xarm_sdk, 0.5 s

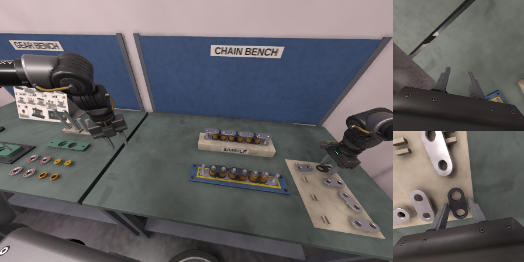R 615 -526 16, 0 0 -100, 99 11 0, 46. L 430 404 171, 0 0 -100, 68 -73 0, 39. Base. Camera 133 17 565, 74 15 -66, 20 -98 0
right.set_servo_cartesian([614.9, -525.5, 15.5, -179.8, -0.1, 96.0])
right.set_gripper_position(352)
left.set_servo_cartesian([430.3, 404.2, 171.5, 179.9, -0.1, 42.8])
left.set_gripper_position(302)
base.move(0.0, 0.0, 0.0)

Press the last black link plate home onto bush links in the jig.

right.set_servo_cartesian([614.6, -525.5, 15.5, -179.8, -0.1, 96.0])
right.set_gripper_position(55)
left.set_servo_cartesian([430.5, 404.4, 171.3, 179.9, -0.1, 42.8])
